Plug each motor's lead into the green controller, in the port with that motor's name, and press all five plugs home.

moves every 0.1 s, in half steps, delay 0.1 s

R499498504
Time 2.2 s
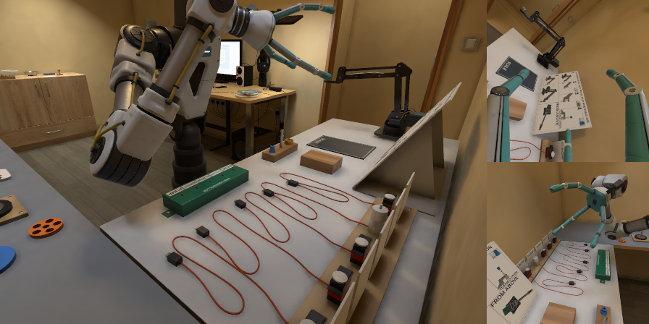C524 R544502430590527534543458420175t500404700i583548700m417548700e437553373

R499500502502500504500t500506500i495497500m505497500
R498502499509500508500t500512500i490494500m510494500
R497506493516502515500t500512500i490494500m510494500
R495510489523504523500t500511500i491495500m509495500
R494512487527504528500t500511500i490495500m510495500
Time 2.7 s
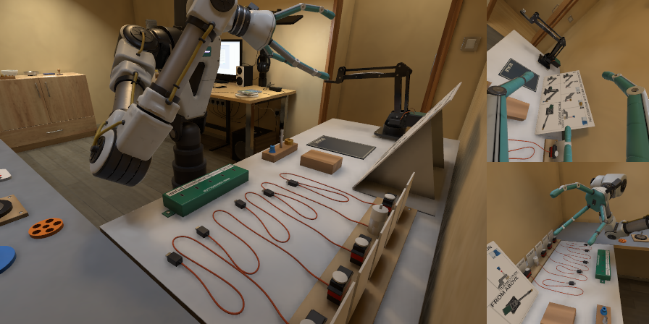C524 R544503430589529535544464418157t500415700i573542700m427542700e437552373

R494516484531506533500t500511500i491495500m509495500
R494516484532508535500t500511500i491495500m509495500
R494516484531508537500t500511500i491494500m509494500
R493516486531510537500t500511500i491494500m509494500
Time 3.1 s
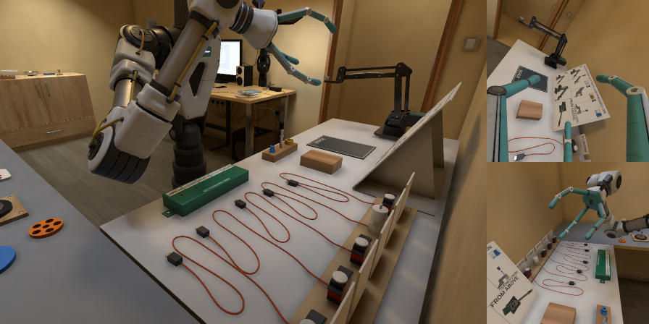C524 R543506427584538538546486412130t500430700i562536700m438536700e437550372

R493516486531512537500t500511500i490494500m510494500
R492516483531514537500t500511500i490495500m510495500e506486494
R492516483530514539500t500511500i490495500m510495500
R494518484528514538500t500512500i490494500m510494500
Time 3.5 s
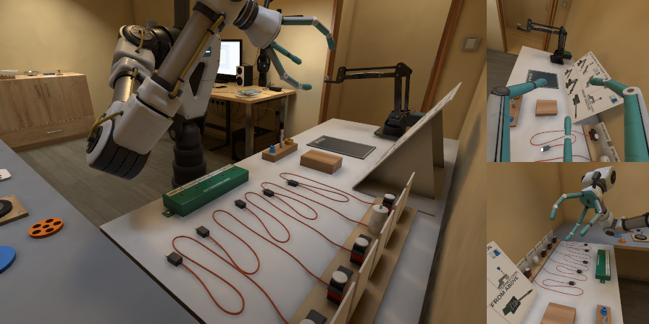C524 R541510424578548541540512409101t500445700i550529700m450528700e439546370

R494518484527516539500t500512500i490494500m510494500
R494518484525518538500t500512500i490494500m510494500
R494516484525518538500t500512500i489494500m511494500
R494518484524520537500t500512500i489494500m511494500
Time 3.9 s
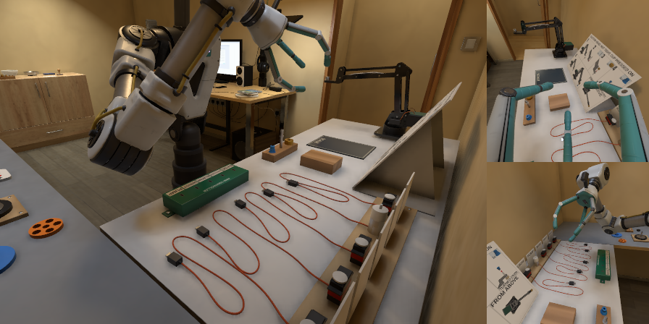C524 R540514421570557543527535410071t500460700i537521700m463521700e440543369

R494516484522520539500t500513500i489494500m511494500
R492516483522522539500t500512500i489494500m511494500
R491516485522522539500t500506500i491494500m509494500
R492518483520524539500t500503500i495497500m505497500
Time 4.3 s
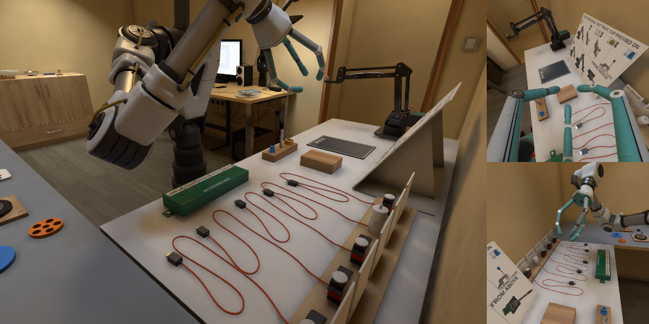C524 R538518418561566544507551414038t500477700i523514700m477514700e442539368

R494518484518524538500t500504499i496497499m504497499
R494516484516526537500t500501500i499499500m501499500e499474490
R493518486516528537500e488466485
R494516484516528537500e488466485
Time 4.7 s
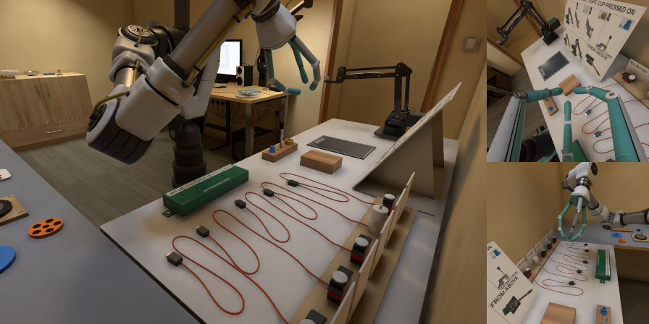C524 R536522414552573545483560421025t500482699i517510699m483509699e443535366

R492518483515528539500e490466486
R494518484514530538500e487460487
R494518484514530538500e489462488
R494516484512532537500e492468490
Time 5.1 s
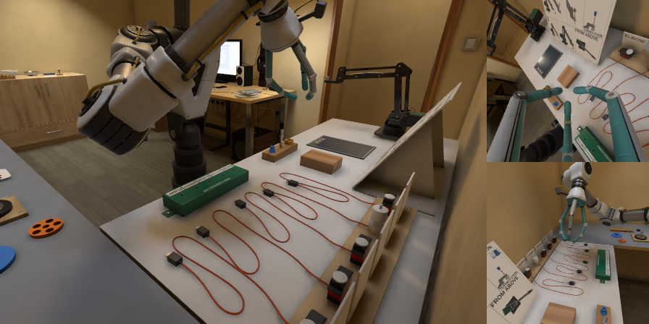C524 R534525411542579544458560432027t500480700i517510700m483510700e442529364

R494518484512532537500e490466489
R494518484510532535500e490464489
R492518483509532534500
R491516485509534534500e494468494
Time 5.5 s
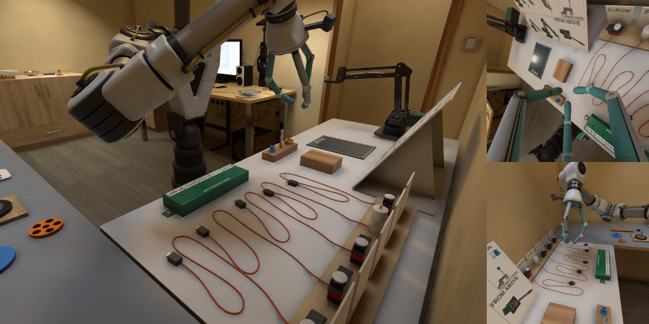C524 R533529408533584543435553446027t500480700i517510700m483510700e441523362

R494518484507534536500e494464494
R494518484506534535500e496468495
R493518486506534535500e501472496
R492518483504536534500e496468495
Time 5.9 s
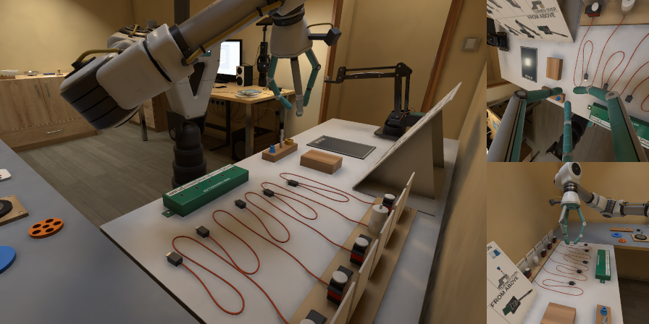C524 R531532405523588542416540463027t500480700i517510700m483510700e441517361

R492518483504536534500e496470495
R492516483502538533500
R493518486502538533500
R493518486501538532500e501472498
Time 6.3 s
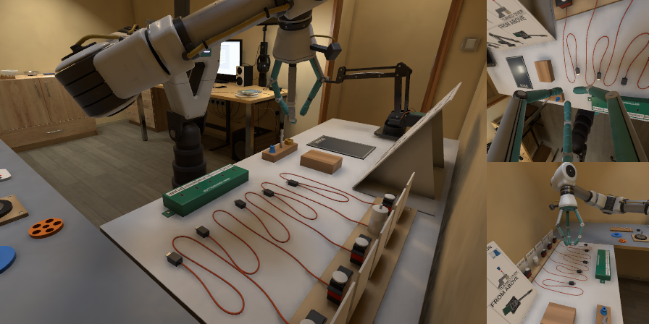C524 R529536401514590541404523483027t500480700i517510700m483510700e441512361

R493518486501536532500e501470498
R492516483501538532500e501472498
R492518483499538531500e503472499
R492520483498538532500e503472499
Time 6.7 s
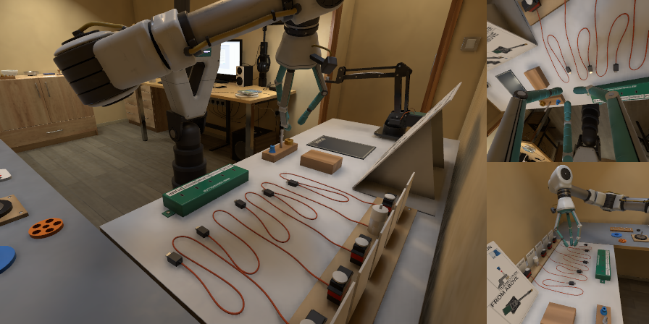C524 R527539398506592539400505505027t500480700i517510700m483510700e442508360

R491518485496538531500
R491518485496540531500
R494518484497540529500
R492518483496540528500e502480501
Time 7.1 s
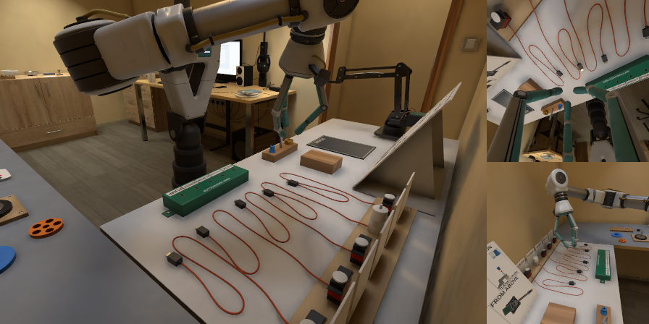C524 R525543395498592538405487527027t500480700i517510700m483510700e443504361

R491518485496540528500e502476501
R491518485493540529500
R492518483493540529500
R492520483493540529500
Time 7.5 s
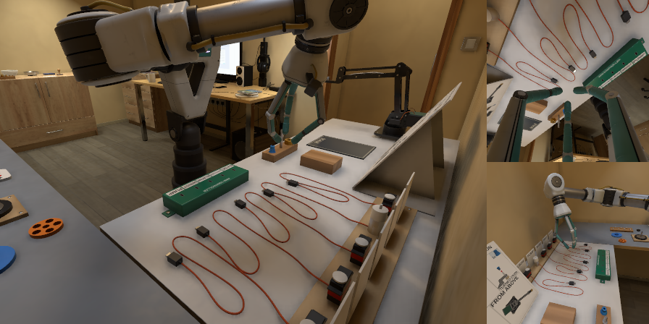C524 R523546392491592537417472548027t500480700i517510700m483510700e443500361

R492518483494540527500e511484502
R491518485492540526500e506478502
R491518485491540528500
R491518485490540527500
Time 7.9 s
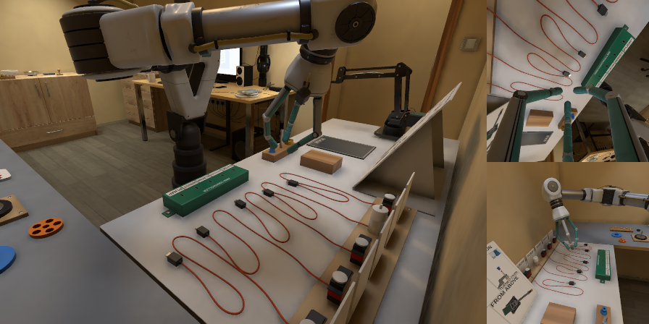C524 R522550388485592537436462567027t500480700i517510700m483510700e445498361

R490518482490540527500
R490518482491540525500
R490518482491542525500
R491518485491542525500
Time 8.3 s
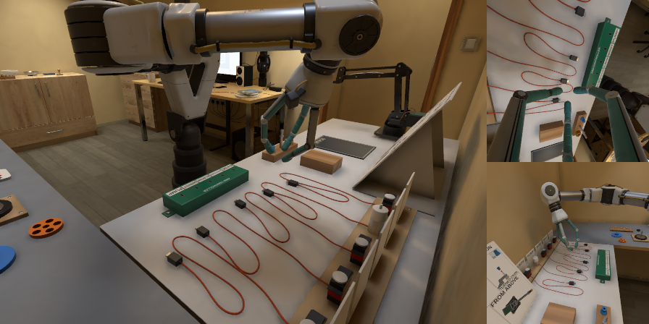C524 R520553385479591537460458581027t500480700i517510700m483510700e446497362

R491518485488542526500e508496503
R489518483488540526500e509484504
R489518483488540526500e509482504
R490518482488542526500
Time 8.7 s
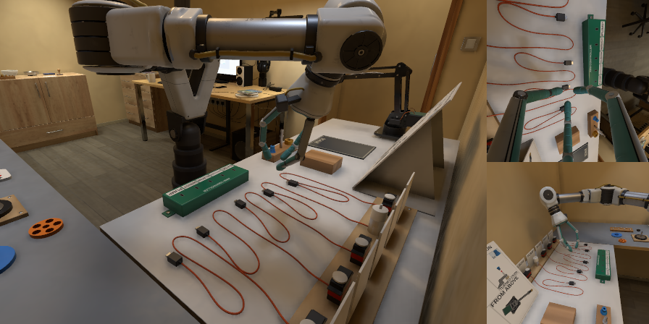C524 R518557382474589537487459590027t500480700i517510700m483510700e447496362

R490520482487542523500
R490518482487542523500
R489518483487542523500
R490516486487538523500
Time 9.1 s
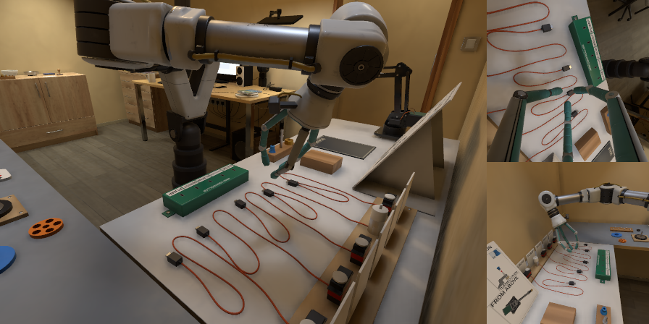C524 R516560378471588538514465593027t500480700i517510700m483510700e448495362

R492514487490532519500
R494508491491522513500
R496504495495514508500
hold
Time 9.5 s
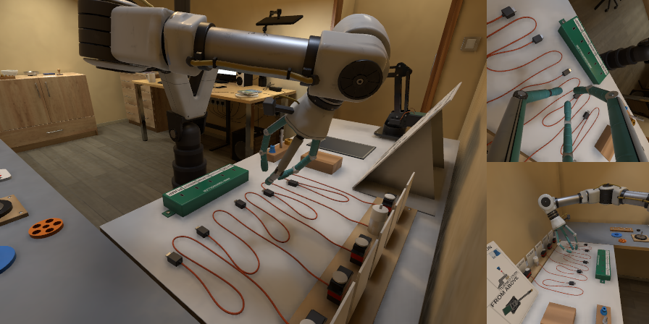C524 R515563376468587539536473589027t500480700i517510700m483510700e449496363

R499498502
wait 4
R499496504
R498494506
hold
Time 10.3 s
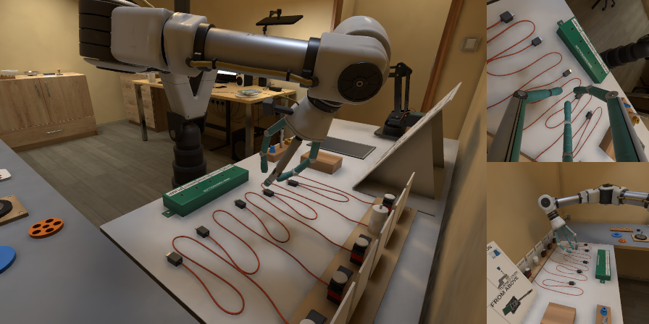C524 R514563375468587538539475589027t500480700i517510700m483510700e449496363

hold
hold
hold
R493506507
R485514512
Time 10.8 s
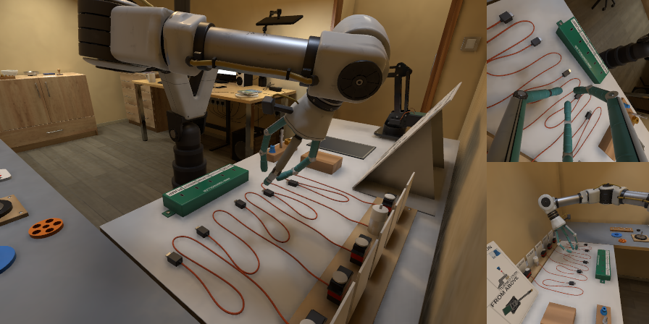C524 R514563375468587538539475589027t500480700i517510700m483510700e449496363

R475524517502500501500
R466530519
R459538523503498502500
R455544525505498503500
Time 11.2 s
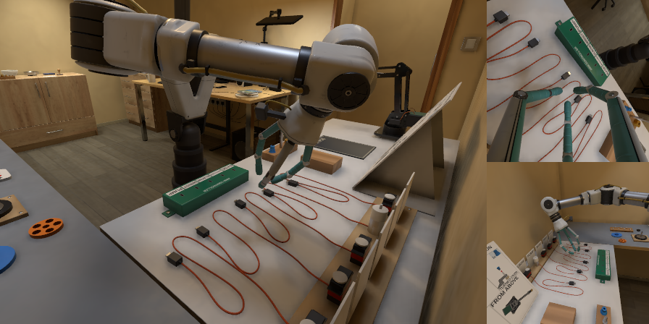C524 R511566377468586539539475589027t500480700i517510700m483510700e446497362

R454550527505498503500
R456554524506498506500
R461554522506496506500
R469550518507496507500
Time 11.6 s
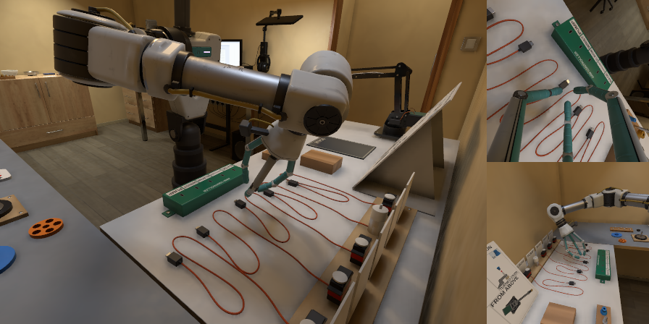C524 R503575381465585541538473588027t500480700i517510700m483510700e440501360

R480544513508496505500
R487536508508496505500
R494528506
R499518504502498504500
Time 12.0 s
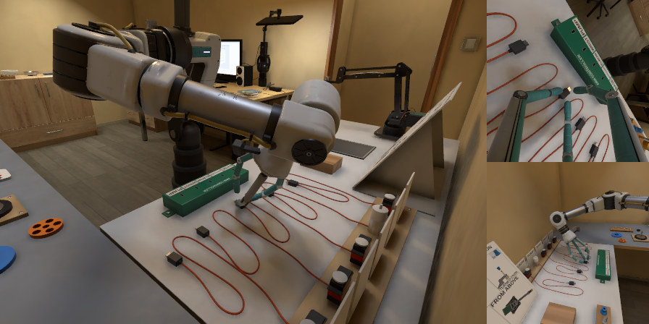C524 R499583383461581544537470588027t500480700i517510700m483510700e439506360

R501508503
hold
Rt500499500
hold
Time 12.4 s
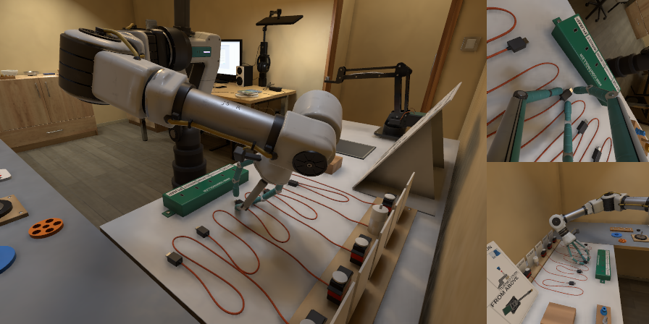C524 R499585384460580544537470588026t500481699i517510700m483510700e441507360

hold
R499504504m499500500
R499506504
Rt500498501
hold
Rt500497501
hold
Rm498499500
Rt500496501
Rt500503501i495497500m503497501
hold
Ri495497500
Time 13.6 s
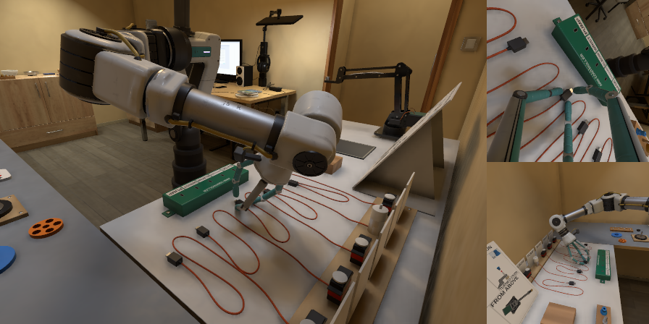C524 R499585383459580544537471588025t500482699i516509700m484510699e441507360

R499504504t500504501i495497500m504496500
Rt500499501i495497500m500499500
Rt500499500i495497500
Ri495497500
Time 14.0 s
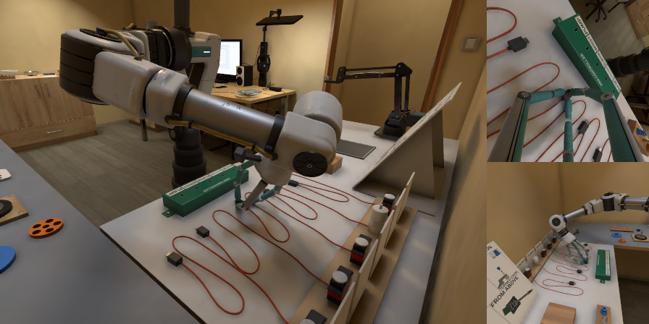C524 R499585383460580544537470588014t500486700i509505700m487509700e441507360

Rt500504499i495498498m505495498
Rt500509498i490495496m511492496
hold
hold
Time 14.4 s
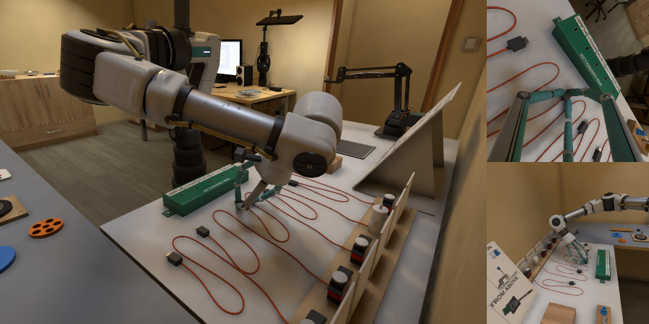C524 R499585384459580544537470588013t500487699i509504700m488508700e441508360

Rt500508497i488494495
Rt500509497i487493495m512491495
Rt500511496i486492494m513490494
Rt500511496i485492494m515489494
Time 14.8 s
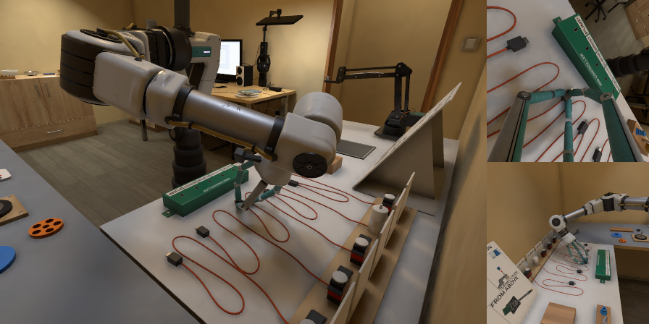C524 R499585384459580545537470588011t500487699i508504699m489508700e441508360

Rt500512496i484491494m516488493
R501500503t500513495i483491493m517487492
R501490503
R501480503
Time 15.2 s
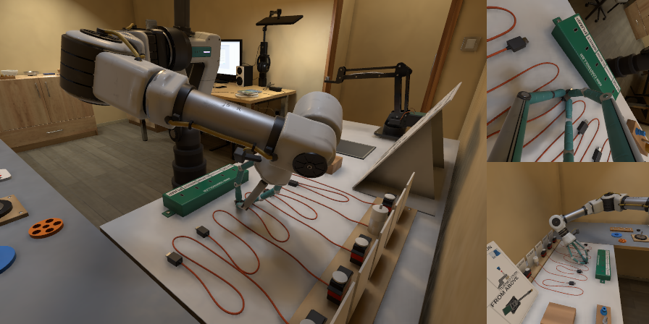C524 R499585384459580545537470588010t500488699i507503698m489509699e441508360

R499470502t500513496i486492495m517485492
R498468503t500511496i494497498m514486493
Rt500509497i499500500m511487494
Rt500510497i499500500m512486494
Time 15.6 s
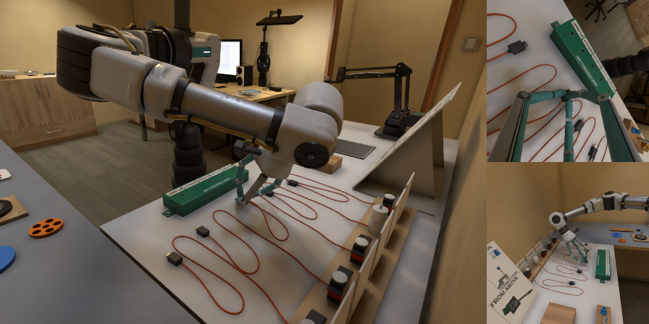C524 R499581384460580544537470588006t500488699i502501697m489509699e440506360

Rm511486494
Rm511485494
hold
R501496503501498498500t500513496i496498499m513483493
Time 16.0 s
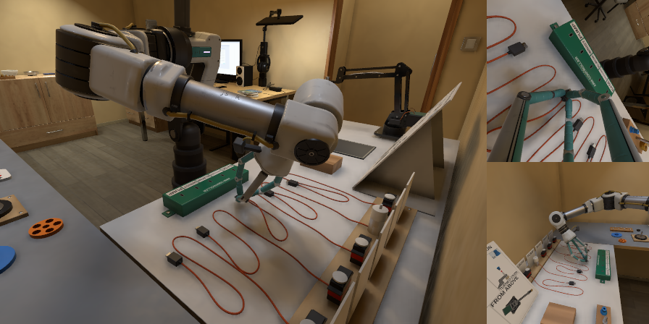C524 R498580384460580544537470588007t500488699i502501697m489508699e440506360

R501488503502494494500t500518493i490495496m519480489e496490499
R499478504500486488500i490494496m520479489
R496466509500478481500t499519493
R495458516500470474500t499518493m520478488
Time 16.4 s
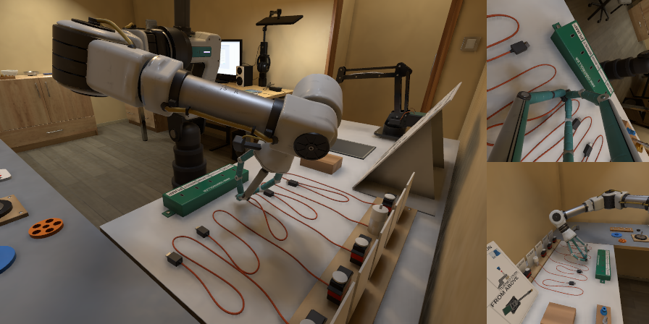C524 R499579384461581543532468589005t500488699i501500697m489508699e439504360

R494454520501466469500
R492456523502464468500t499519493i492496497
R491458528502464468500
R490460529502464468500
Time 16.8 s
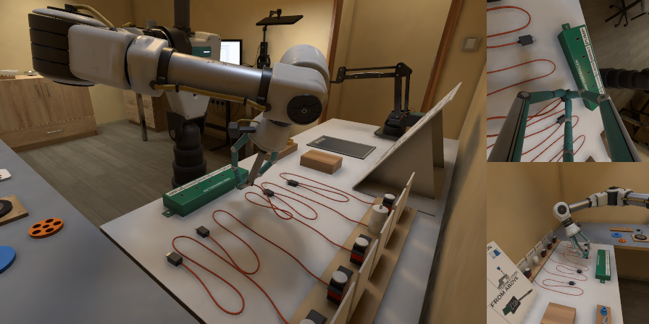C524 R498572386468587536508464593005t500488699i501500697m489508699e433500359

R490462534502464468500t499519493i493496498m521477488
R487466537502464468500
R486470539502464468500t499520492i494497498m521476487
R485474541502462468500
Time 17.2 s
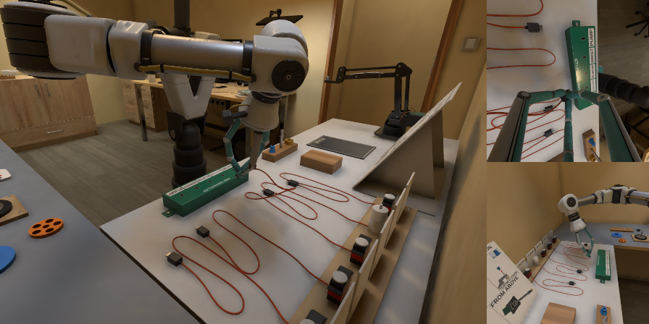C524 R497567391478592531482464592005t500488699i501500697m489508699e425498359

R487476542502464468500t499520492i495498498
R486480543502464468500
R485482545502464468500t499520492i496498499m522476487
R485484545502464468500
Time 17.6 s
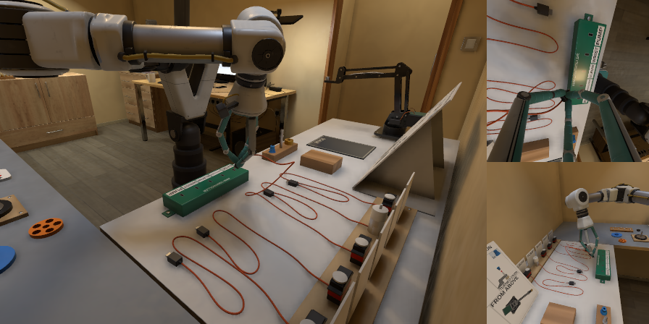C524 R495563397489595529457470585005t500488699i501501697m489508699e417498359

R483488544502464468500t499520492i497498499
R484490542502464468500t499520492m522476486
R485494541502464468500t499520492
R486496539502462468500t499522491i495497498m523475485e441508509
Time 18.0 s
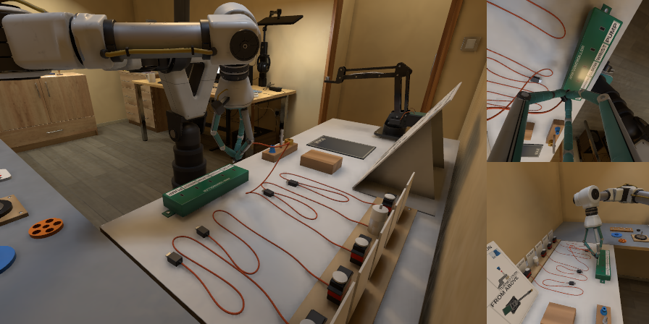C524 R494562404501596528435479573005t500488699i502501697m489508699e409499359

R486500539502462468500t499520492i497498499m522476486e440510511
R487504537502464468500t499521492i495497499m523475486e436508513
R487506534503464466500t499521492e439516517
R489508531503464466500t499520492i497498499m521476487e433516518
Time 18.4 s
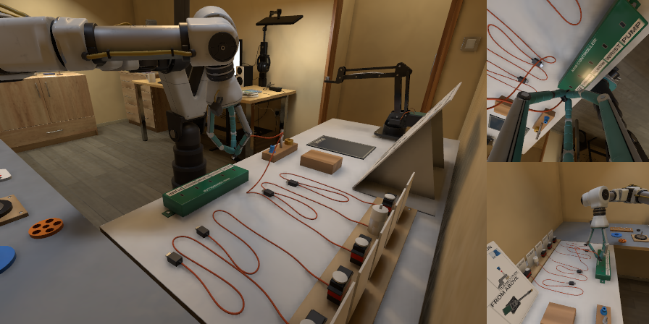C524 R492562410513594531418493557005t500488699i502501698m489508699e400500361

R490512527502464468500t499520492
R492514523502464468500t499520492m522476487
R493516517502466468500t499520492m522476486
R494518513501468469500t499520492
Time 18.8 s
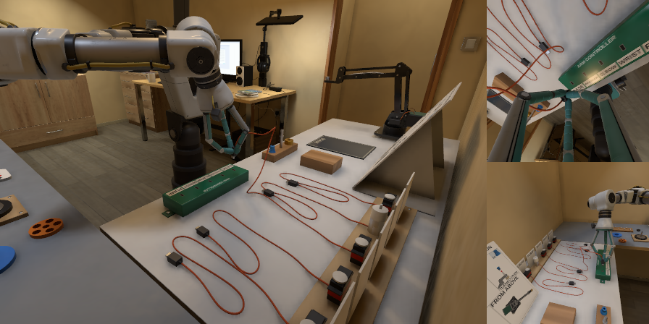C524 R491564415523590536408509538005t500488699i502501697m489508699e391503364

R495516508500472474500
R497514505500478481500
R498514503500486488500
R501514503
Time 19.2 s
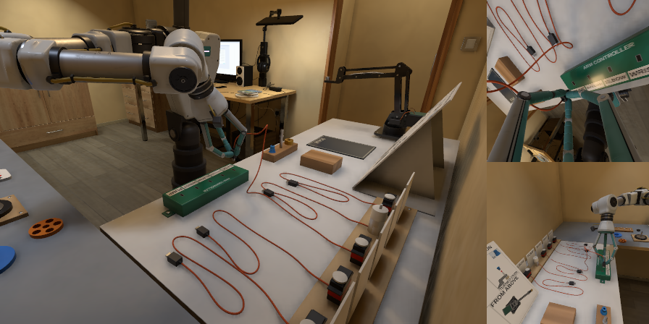C524 R491567416530586540405522524005t500488699i502501697m489508699e384505366

R501514503
R501508503
R501504503
hold
